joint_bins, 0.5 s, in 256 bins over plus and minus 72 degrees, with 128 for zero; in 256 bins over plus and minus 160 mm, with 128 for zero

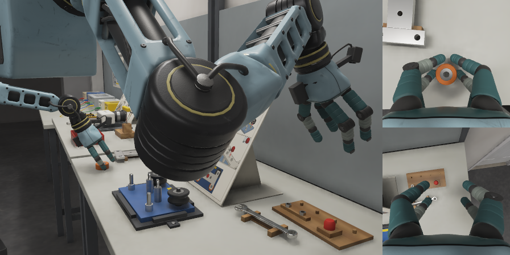R joints -19 45 26 133 -142 95 -54, 403 -426 226, 43 -20 -88, -42 -91 0, 59, tips 19 -38 131, 19 38 131, -19 38 131, -19 -38 131. L joints -37 45 4 118 -140 47 -93, 360 325 25, 46 -16 -87, -34 -94 0, 8, tips 19 15 128, 19 -9 126, -19 -27 131, -19 27 131. Torso joints 842. Base. Camera -180 -676 353, 67 72 -19, 73 -68 0

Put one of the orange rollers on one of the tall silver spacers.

128 128 128 128 128 128 128 135 128 128 128 128 128 128 128 128 128 128 128 128 122 135 134 141 135 134 127 17 128 128 128 128 128 128 128 128 128 128 128 128 128 128 128 128
